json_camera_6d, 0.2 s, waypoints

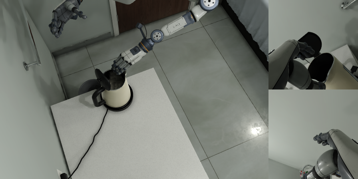R -235 -239 981, 44 72 -53, -88 46 -11, 96, tips 15 -12 123, 21 106 124, 4 106 125, -13 107 122, -28 104 102. L -60 -109 1297, -39 60 70, 74 -24 63, 77, tips 15 -1 124, 21 -94 125, 4 -92 125, -13 -92 122, -28 -101 104. Camera 2299, -2 -41 -91
{"right": {"position": [-0.235, -0.239, 0.981], "rotation": [-0.165, -0.519, -0.839, -0.884, 0.455, -0.107], "gripper": 0.096, "thumb": [0.015, -0.012, 0.123], "index": [0.021, 0.106, 0.124], "middle": [0.004, 0.106, 0.125], "ring": [-0.013, 0.107, 0.122], "little": [-0.028, 0.104, 0.102]}, "left": {"position": [-0.060, -0.109, 1.297], "rotation": [-0.547, -0.761, 0.348, 0.740, -0.245, 0.627], "gripper": 0.077, "thumb": [0.015, -0.001, 0.124], "index": [0.021, -0.094, 0.125], "middle": [0.004, -0.092, 0.125], "ring": [-0.013, -0.092, 0.122], "little": [-0.028, -0.101, 0.104]}}

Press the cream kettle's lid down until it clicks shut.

{"right": {"position": [-0.235, -0.239, 0.981], "rotation": [-0.165, -0.518, -0.839, -0.884, 0.455, -0.107], "gripper": 0.096, "thumb": [0.015, -0.012, 0.123], "index": [0.021, 0.106, 0.124], "middle": [0.004, 0.106, 0.125], "ring": [-0.013, 0.107, 0.122], "little": [-0.028, 0.104, 0.102]}, "left": {"position": [-0.060, -0.111, 1.292], "rotation": [-0.547, -0.762, 0.348, 0.739, -0.244, 0.627], "gripper": 0.078, "thumb": [0.016, 0.000, 0.125], "index": [0.021, -0.093, 0.125], "middle": [0.004, -0.093, 0.124], "ring": [-0.013, -0.095, 0.121], "little": [-0.028, -0.103, 0.103]}}
